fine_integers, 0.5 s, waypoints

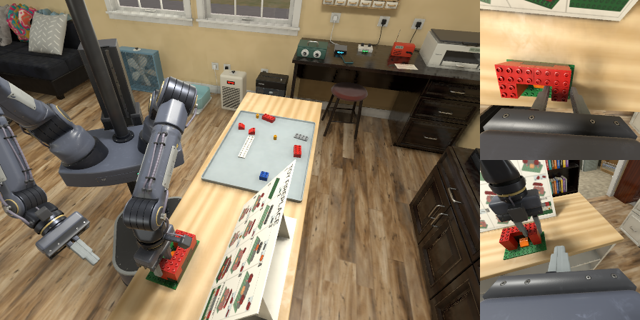R 578 -46 127, 61 59 -53, 69 -72 0, 0. L 604 113 63, 0 0 -100, 81 -58 0, 41. Base. Camera 1012 210 765, -72 22 -66, 29 96 0
57784,-4631,12729,-22893,-9226,-12697,0,60419,11309,6343,27913,14326,5,4055,0,0,0

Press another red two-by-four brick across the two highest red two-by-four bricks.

57766,-4631,12735,-22897,-9231,-12697,144,56366,15837,9950,28702,12716,-10,4055,1,2,-3
